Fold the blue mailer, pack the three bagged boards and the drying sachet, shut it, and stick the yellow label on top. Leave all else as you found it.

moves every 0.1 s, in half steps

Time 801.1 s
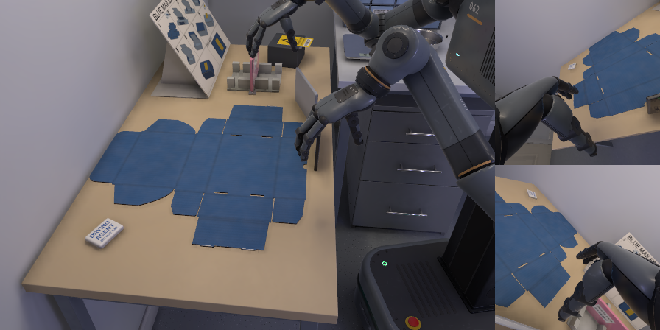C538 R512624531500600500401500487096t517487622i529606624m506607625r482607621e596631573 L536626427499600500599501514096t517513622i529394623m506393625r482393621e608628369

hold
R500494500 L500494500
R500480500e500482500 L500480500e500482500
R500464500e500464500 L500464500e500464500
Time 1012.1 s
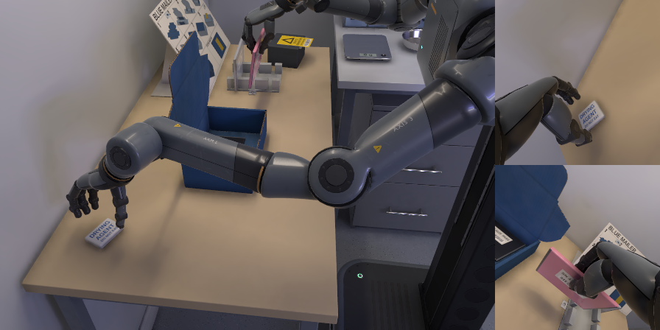C538 R501627540489599502401489508004t517534624i524554625m506554624r487551622e609615568 L421657410487598483584502446069t516496623i527411625m506411625r484411621e532612381

R489496399500500510500
R482500398500500510500
R478502400500500510500
R476502399500498510500t503522492m500497499r500495497
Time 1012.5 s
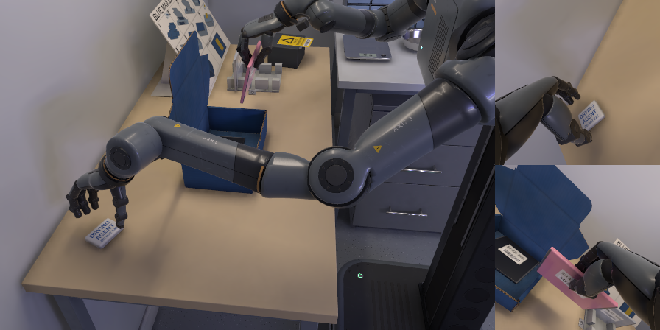C538 R497626515480598503402480508004t517534624i524554625m506554624r487551621e599620563 L420657410487598483584502447069t516496623i527411625m506411625r484411621e532612381

R478502400502498511500
R479504399502500511500
R482506398500500510500
R482508398500500510500r500497498
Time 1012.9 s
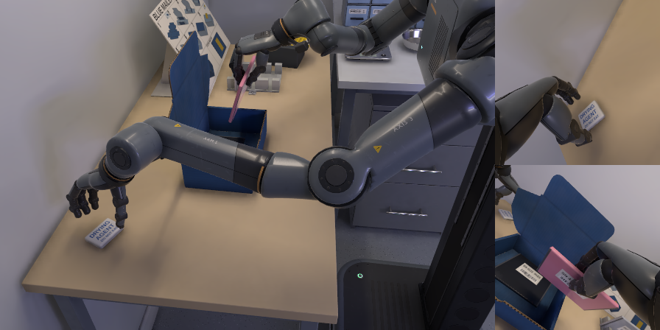C538 R492628493473596505404472508004t517534624i524555625m506553624r487551621e585625552 L420657410487598483584502447069t516496623i527411625m506411625r484411621e532612381

R482510401501500513500
R484514410502498514500e458510452
R482530433503498520500e482508470
R479548458505500528500e508512486
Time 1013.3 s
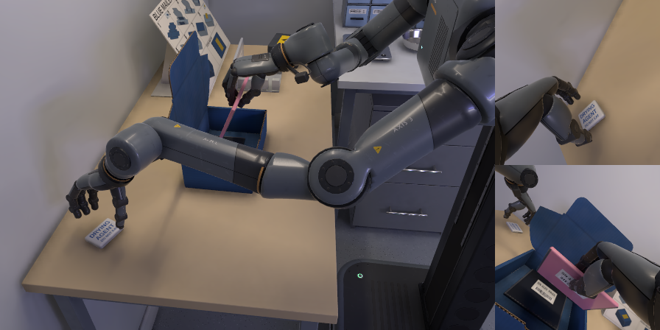C538 R487633476460591507409460507004t517534624i524555625m506554624r487551621e577628542 L420657410487598483584502447069t516496623i527411625m506411625r484411621e532612381

R480558476504500532500e522514496
R482562487504500535500e524514500
R484558496504500535500e522510504
R484552498505500531500
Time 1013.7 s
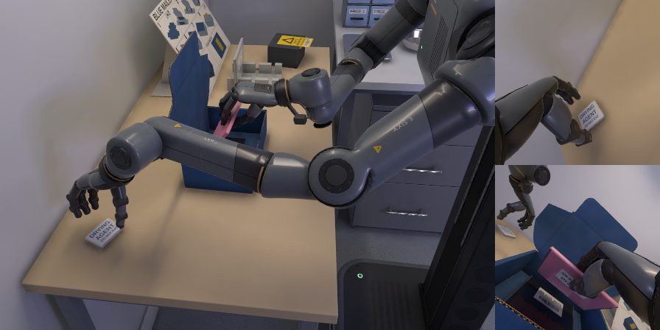C538 R482645473438578511422438505004t517534624i524555625m506554624r487551620e581631541 L421657410487598483584502446069t516496623i527411625m506411625r484411621e532612381

R486544502504498525500
R488536503503498520500
R490528503501500513500
R492520501500500507500
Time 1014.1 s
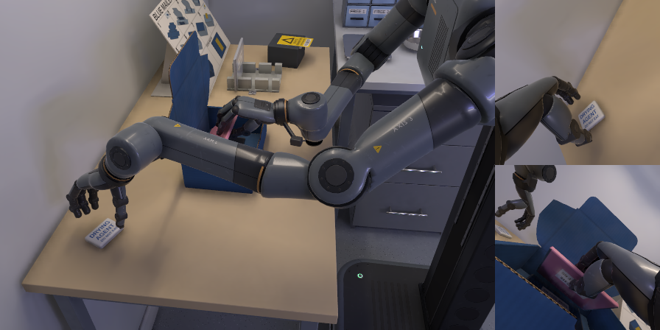C538 R480651474429570512430429503004t517534624i524555625m506554624r487551620e583632541 L420657410487598483584502446069t516496623i527411625m506411625r484411621e532612381

R492514501
R494510501500500503500
hold
hold
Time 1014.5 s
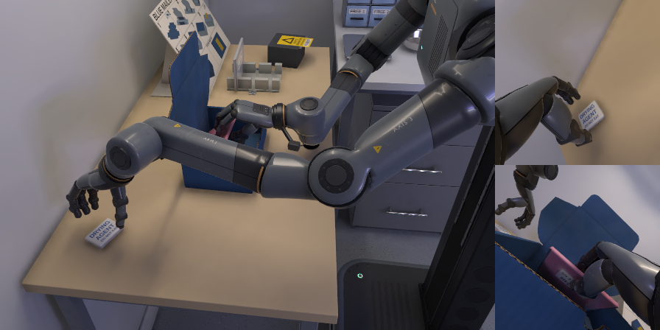C538 R478654474428568512432427503004t517534624i524555625m506554624r487551620e582632540 L420657410487598483584502446069t516496623i527411625m506411625r484411621e532612381

hold
hold
R500502500500500497500t502516495i499489496m500498499r500498499
R499504502497500493500t501506499i500496499m500499500r500499500
R500508503495498489500t500499500i500501500m500501500r500501500
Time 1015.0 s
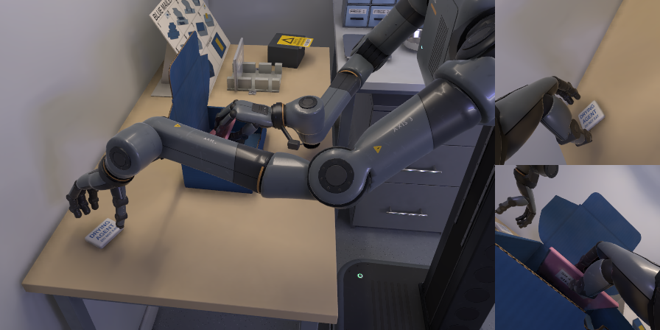C538 R478654474430570512430429504005t517533624i524555625m506554624r487551621e582632540 L420657410487598483584502446069t516496623i527411625m506411625r484411621e532612381

R503510502494498488500t500499500i500501500m500501500r500501500
R503512502492498487500t500499500i500502500m500502500r500502500
R502512501493498485500t500499500i500502500m500503500r500503500
R502514501494498481500t500496499i501507499m500507500r499507500
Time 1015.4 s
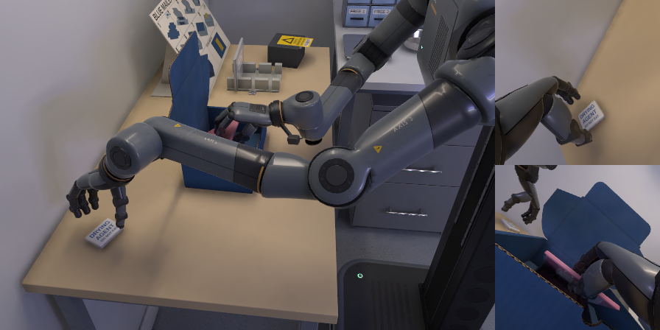C538 R479658474438578506422438506011t517530624i524558625m506557625r487554621e583633541 L421657410487598483584502446069t516496623i527411625m506411625r484411621e532612381

R503514500495500479500t500490499i501516500m500512500r499512500e493496503
R503514500496500475500t500483499i502518499m500516500r499516500
R504514498497500470500t500480498i501516499m500516500r498518500
R505512496497500470500t500484498i501508499m500511500r499514500
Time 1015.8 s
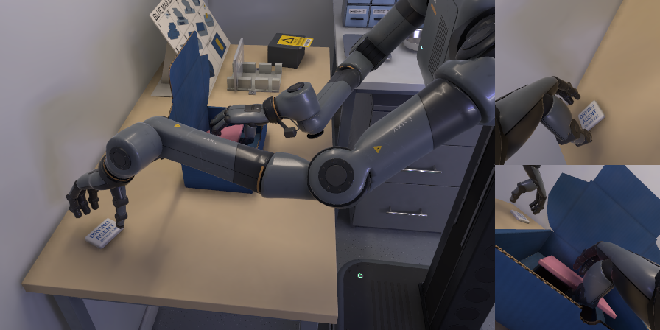C538 R480661474455589504411455508048t517512623i526577624m506575625r485574621e582632541 L420657410487598483584502446069t516496623i527411625m506411625r484411621e532612381

R508512496499500470500t500490499i500503500
R510502497498500472500t500496500
R510486500499498474500t500501500
R508456503500496483500t500507501e479482509
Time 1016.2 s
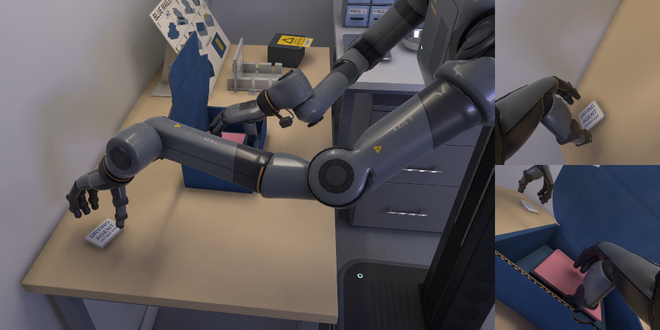C538 R483660474473596502404473507056t517506622i526579624m506578625r485579621e578631539 L420657410487598483584502446069t516496623i527411625m506411625r484411621e532612381

R506428509500496490500t500509501e478478516
R509418521499496492500e485476524
R515420538500494493500
R517442562500496493500
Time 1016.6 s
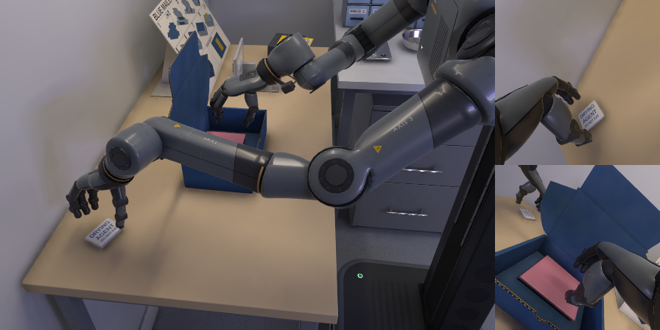C538 R485645478478598501403478504048t517514623i526579624m506578625r485579621e576626545 L420657410487598483584502447069t516496623i527411625m506411625r484411621e532611381

R517466586500498493500
R518482599
R517486603501500496500
R517488603499500494500e555464561
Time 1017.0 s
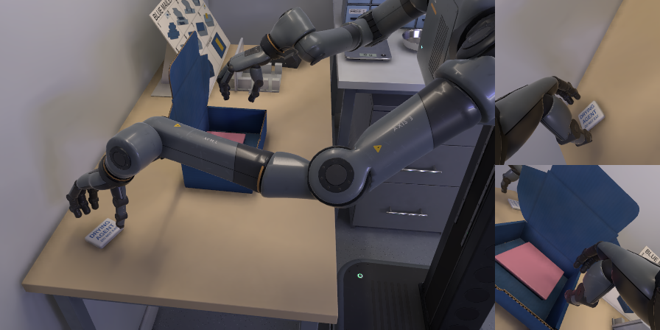C538 R489640498482598501402482503048t517514623i526579624m506578625r485579621e586621557 L421657410487598483584502446069t516496623i527411625m506411625r484411621e532611381

R517488603499502494500e557458558
R519488604501502496500
R519488604502500494500
R517490606502500494500
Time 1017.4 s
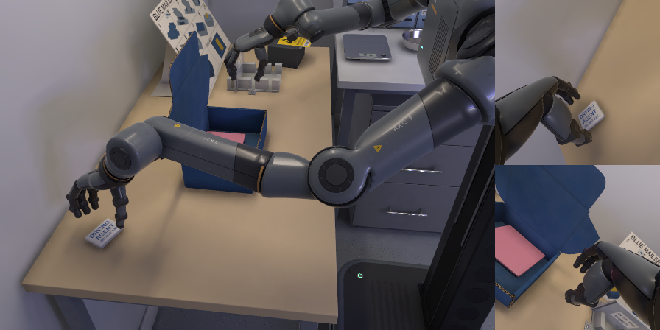C538 R493637521486599500401486504048t517514623i526579624m506578625r485579621e599612569 L421657410487598483584502446069t516496623i527411625m506411625r484411621e532611381

R513490603499502494500
R497492594500502493500
R475492586500502490500
R446494572499502487500
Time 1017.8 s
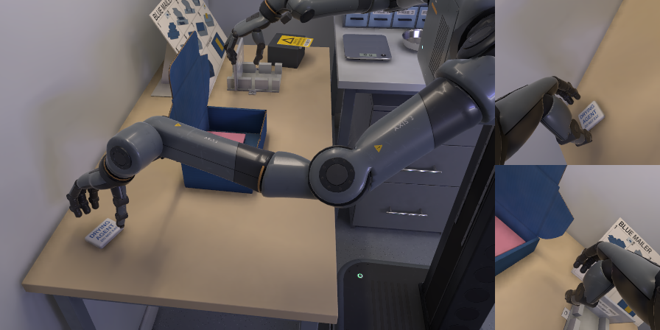C538 R491635544493600500400493505048t517514623i526579624m506578625r485579621e604603574 L421657410487598483584502446069t516496623i527411625m506411625r484411621e532611381

R427498564500502486500
R448496569501500488500
R485490580
R517486593
